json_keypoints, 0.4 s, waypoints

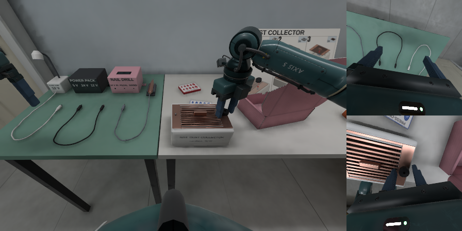R 468 -173 94, 0 -2 -100, 44 -90 2, 41. L 415 433 175, 0 0 -100, 0 100 0, 110. Base. Head 0 42. Camera 113 0 396, 74 0 -67, 0 -100 0
{"right": {"points": [468.1, -170.6, 214.4, 454.4, -145.4, 93.9, 481.5, -200.3, 94.9]}, "left": {"points": [415.1, 433.1, 295.3, 415.1, 498.2, 175.4, 415.3, 368.2, 175.3]}, "base": [0.0, 0.0, 0.000], "head": [0.000, 0.734]}

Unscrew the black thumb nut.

{"right": {"points": [468.0, -170.6, 214.2, 455.1, -147.3, 93.7, 480.7, -198.6, 94.7]}, "left": {"points": [415.1, 433.1, 295.4, 415.1, 498.1, 175.4, 415.2, 368.1, 175.4]}, "base": [-0.1, -0.1, 0.000], "head": [0.001, 0.734]}
